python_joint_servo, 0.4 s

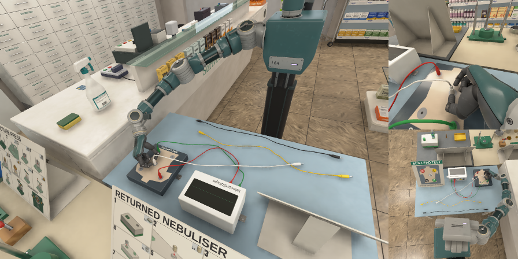R joints 59 51 -72 39 140 -53 -33, 647 -365 43, -4 64 -77, 100 7 1, 11, tips 17 28 107, 17 65 107, 6 43 72, -10 41 63, -22 40 56. Torso joints 708. Base. Camera 965 116 669, -61 -45 -66, -51 85 -12
arm.servo_j([1.022, 0.883, -1.252, 0.681, 2.443, -0.923, -0.580])
arm.gripper.move(0.011)
arm.move_thumb(0.017, 0.028, 0.107)
arm.move_index(0.017, 0.065, 0.107)
arm.move_middle(0.006, 0.043, 0.072)
arm.move_ring(-0.010, 0.041, 0.063)
arm.move_little(-0.022, 0.040, 0.056)
torso.move(0.708)
base.move(0.000, 0.000, 0.000)

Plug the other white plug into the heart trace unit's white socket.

arm.servo_j([1.034, 0.886, -1.250, 0.670, 2.437, -0.940, -0.576])
arm.gripper.move(0.012)
arm.move_thumb(0.017, 0.029, 0.106)
arm.move_middle(0.006, 0.044, 0.074)
arm.move_ring(-0.010, 0.040, 0.065)
arm.move_little(-0.021, 0.040, 0.058)
